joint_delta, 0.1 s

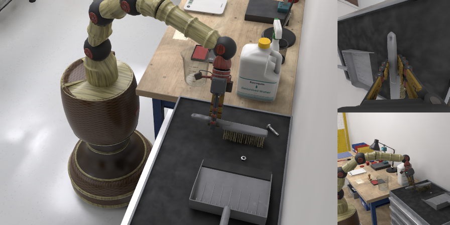R joints 22 18 30 54 -26 70 -16, 665 -374 1020, 0 -45 -89, -3 89 -45, 26. Torso joints 51. Camera 828 -1435 2141, -21 67 -71, 96 28 -2

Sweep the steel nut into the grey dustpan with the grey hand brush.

R554559467449513497439474
